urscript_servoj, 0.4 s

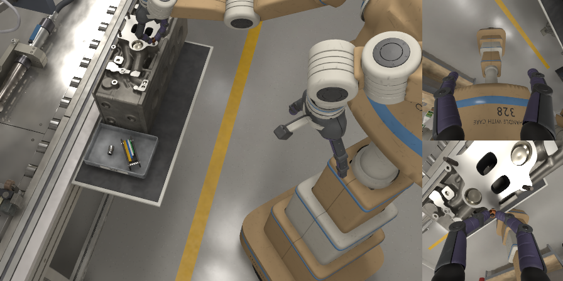R joints 39 35 11 56 61 -110 86, 376 -631 1117, 4 -4 -100, -100 -7 -4, 7, tips 0 -12 145, 0 11 146. L joints 151 -18 -134 74 -12 80 -53, 313 -24 1416, -18 0 -98, 0 -100 0, 126, tips 0 75 146, 0 -74 147. Torso joints 760. Camera 681 193 2117, -25 -39 -88, -86 50 2
servoj([0.6870, 0.6086, 0.1894, 0.9723, 1.0633, -1.9197, 1.4964]) # right
rq_move(241) # right
set_thumb([0.000, -0.012, 0.145]) # right
set_index([0.000, 0.011, 0.146]) # right
servoj([2.6291, -0.3079, -2.3357, 1.2958, -0.2057, 1.3934, -0.9246]) # left
rq_move(0) # left
set_thumb([0.000, 0.075, 0.146]) # left
set_index([0.000, -0.074, 0.147]) # left
set_torso([0.760])

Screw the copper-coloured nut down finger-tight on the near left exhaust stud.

servoj([0.8155, 0.6080, 0.1193, 0.7644, 1.3333, -1.8702, 2.1890]) # right
rq_move(255) # right
set_thumb([0.000, -0.003, 0.142]) # right
set_index([0.000, -0.003, 0.140]) # right
servoj([2.6266, -0.3105, -2.3356, 1.2946, -0.2059, 1.3915, -0.9239]) # left
set_torso([0.761])
